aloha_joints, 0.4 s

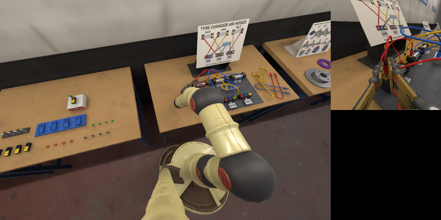R joints -23 2 85 69 -128 66 -18, 683 62 103, 90 -40 -16, -40 -92 0, 12. Torso joints 250. Base. Camera 35 203 859, 41 7 -91, 18 -98 0
[-0.402, 0.042, 1.486, 1.213, -2.235, 1.151, -0.318, 0.09, 0.250, 0.000, 0.000, 0.000]

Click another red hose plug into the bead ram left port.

[-0.402, 0.044, 1.489, 1.212, -2.239, 1.147, -0.310, 0.00, 0.250, 0.000, 0.000, 0.000]
